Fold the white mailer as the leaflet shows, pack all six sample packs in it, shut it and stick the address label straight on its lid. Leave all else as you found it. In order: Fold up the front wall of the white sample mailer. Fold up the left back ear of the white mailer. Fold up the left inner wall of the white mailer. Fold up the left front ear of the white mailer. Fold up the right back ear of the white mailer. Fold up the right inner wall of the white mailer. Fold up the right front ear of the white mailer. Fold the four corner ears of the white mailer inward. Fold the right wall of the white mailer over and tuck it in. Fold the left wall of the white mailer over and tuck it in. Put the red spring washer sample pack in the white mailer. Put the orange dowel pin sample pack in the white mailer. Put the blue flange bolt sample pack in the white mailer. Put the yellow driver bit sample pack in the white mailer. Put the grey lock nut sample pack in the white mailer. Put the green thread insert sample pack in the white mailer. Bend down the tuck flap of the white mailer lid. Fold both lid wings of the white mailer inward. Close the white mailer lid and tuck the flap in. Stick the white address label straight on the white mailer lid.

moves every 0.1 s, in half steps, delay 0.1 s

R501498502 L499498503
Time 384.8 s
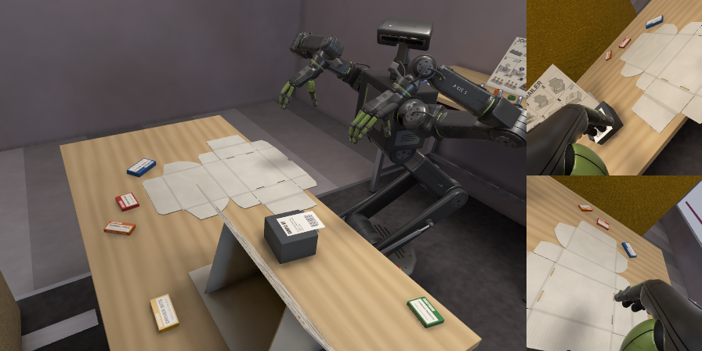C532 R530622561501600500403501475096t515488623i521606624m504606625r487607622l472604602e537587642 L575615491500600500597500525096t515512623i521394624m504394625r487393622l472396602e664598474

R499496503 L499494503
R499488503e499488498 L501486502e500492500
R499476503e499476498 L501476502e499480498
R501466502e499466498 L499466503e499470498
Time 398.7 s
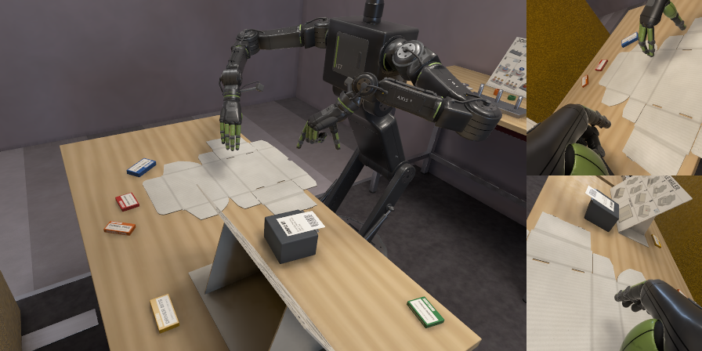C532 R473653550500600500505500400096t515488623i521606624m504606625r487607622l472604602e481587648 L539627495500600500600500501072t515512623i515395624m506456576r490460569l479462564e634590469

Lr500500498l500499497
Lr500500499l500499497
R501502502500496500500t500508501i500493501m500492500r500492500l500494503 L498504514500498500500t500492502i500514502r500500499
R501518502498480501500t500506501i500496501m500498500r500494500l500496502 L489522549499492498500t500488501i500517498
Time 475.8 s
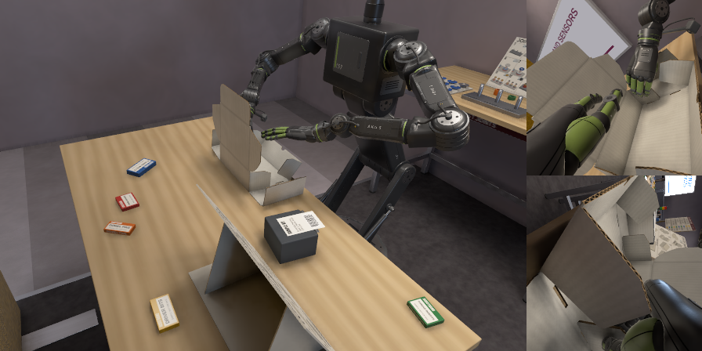C532 R470671568440573467548500412000t514537623i518549625m503550625r487551621l472549609e501615675 L518649524459591507580539455031t560399576i527358598m505349604r483360603l461380589e619598468

L507522506t495497498i500499499l499497497
L518564511t497499501l499498497
L521586512t498500501
L514582507
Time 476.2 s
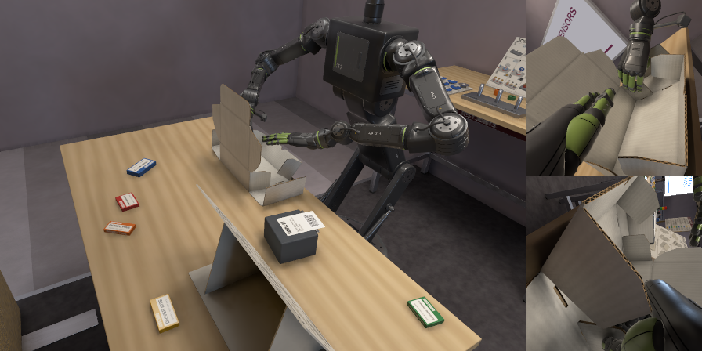C532 R470671568440573467548500412000t514537623i518549625m503550625r487551621l472549609e501615675 L521661526459591507580539455030t556396575i527357597m504346602r483355598l460377586e621605471

L505566502
L500554500
L500538500
L500524500
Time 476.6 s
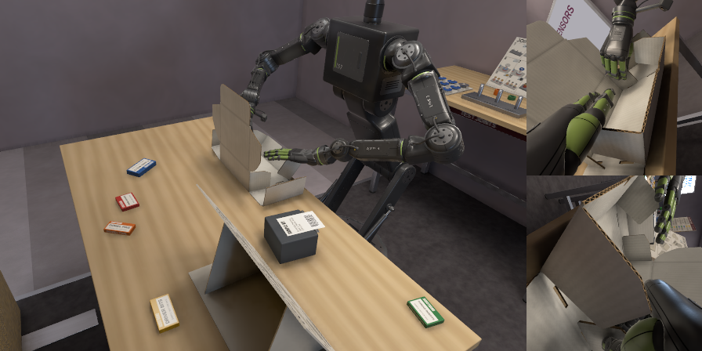C532 R470671568440573467548500412000t514537623i518549625m503550625r487551621l472549609e501615675 L522673526459591507580540455030t555396575i527357597m504346602r483355598l460377585e622612474

L502514499
L502510499
L500508500t499499500
hold
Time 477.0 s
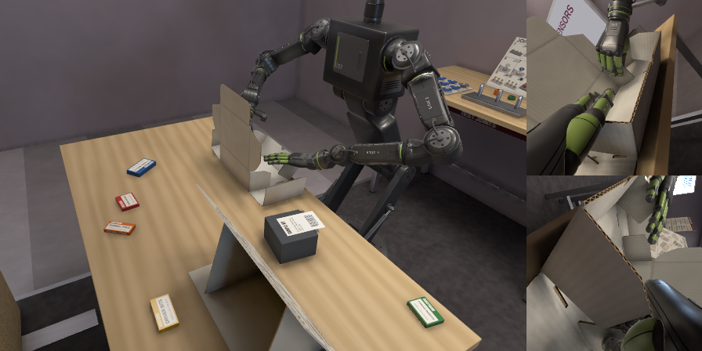C532 R470671568440573467548500412000t514537623i518549625m503550625r487551621l472549609e501615675 L522675526459591508580540455030t555396574i527357597m504346602r483355598l460377585e622613475

Lt500499500
hold
Lt501501500
hold
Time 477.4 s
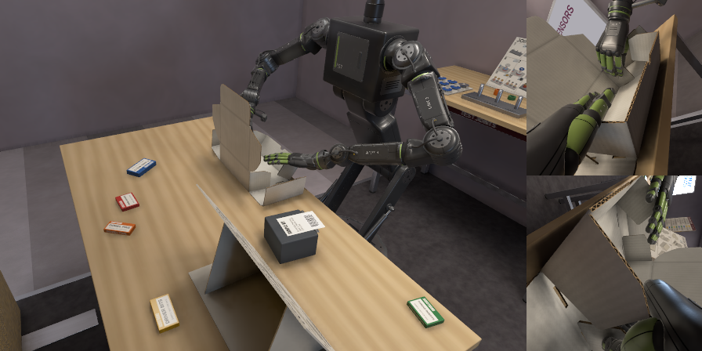C532 R470671568440573467548500412000t514537623i518549625m503550625r487551621l472549609e501615675 L522675526459591508580540455030t557396574i527357597m504346602r483355598l460377585e622614475

L498504496t499500501
L489502494
L480502489t498500501
L476504487t500501501
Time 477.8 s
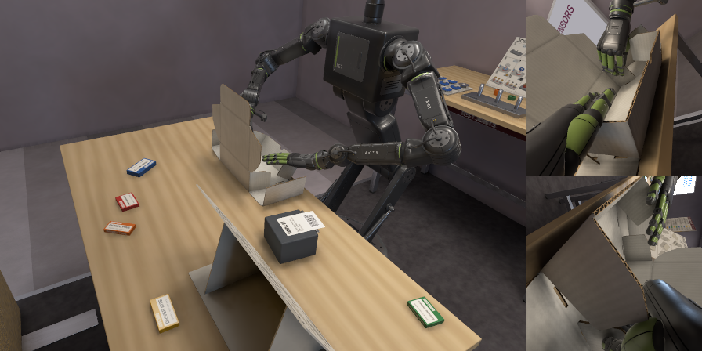C532 R470671568440573467548500412000t514537623i518549625m503550625r487551621l472549609e501615675 L519675525459591508580540455029t555396574i527357597m504346602r483355598l460377585e620613474

L475506485
L474506481t499500500
L475508483t499500500
L475510485
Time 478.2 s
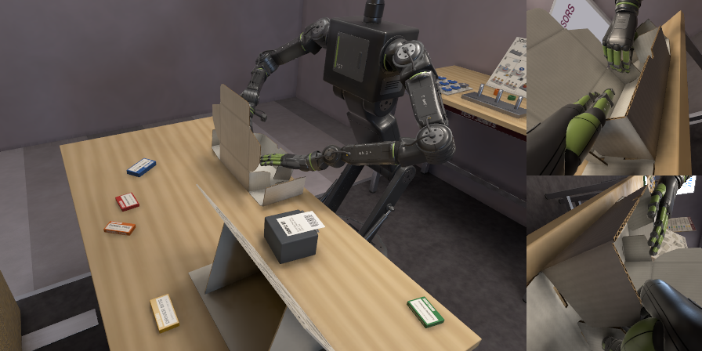C532 R470671568440573467548500412000t514537623i518549625m503550625r487550621l472549609e501615675 L514675522459591508580540456029t554396574i527357597m504346602r483355598l460377585e614611473

L478510486
L478510486
L482508489499500498500t502501501
L491508495503500492500
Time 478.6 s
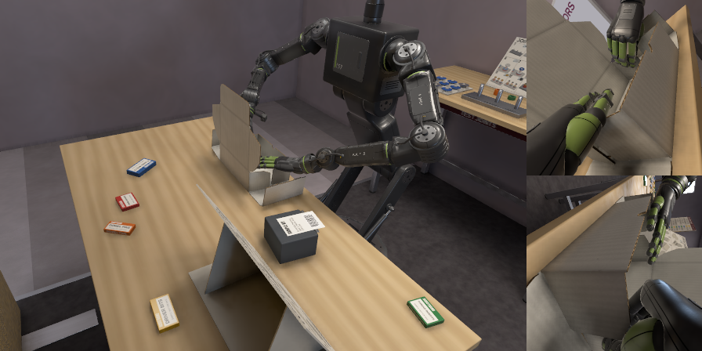C532 R470671568440573467548500412000t514537623i518549625m503550625r487550621l472549609e501615675 L509676519460591508581539455029t554396574i527357597m504346602r483355598l460377585e609609473

Rt508521492 L500506500504498489500t502501501
L503504501
L503504501501500497500t501500500
hold
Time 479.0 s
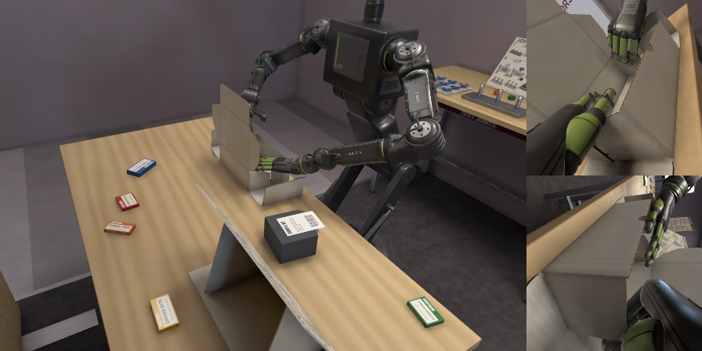C532 R470671568440573467548500412000t514537624i518550625m503550625r487550621l472549609e501615675 L510677520465593511583536457030t557397575i527357597m504346602r483355598l460377585e606607472

hold
Ri502486494r500499500 Lt499499500
Lr501508508l503505506
Lr502511511
